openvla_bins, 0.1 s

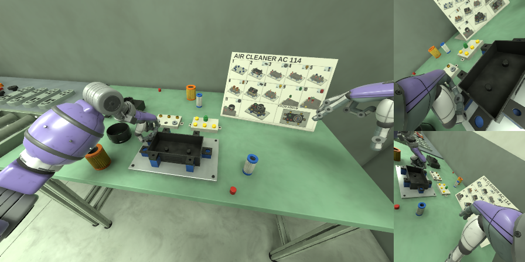R 350 -4 331, 0 76 66, -43 -59 68, 96, tips 15 -12 123, 23 106 124, 6 106 125, -10 41 66. L -180 28 537, -5 81 59, -48 50 -72, 8, tips 18 -31 106, 18 -64 108, 6 -44 63, -10 -43 56. Base. Head 0 41. Camera 1267, 0 -75 -66

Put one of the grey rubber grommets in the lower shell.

128 128 128 128 128 128 255 128 128 128 128 128 128 128 128 128 128 128 128 128 128 128 130 129 127 0 128 128 128 128 128 128 128 128 128 128 128 128 128 128 128 128 128
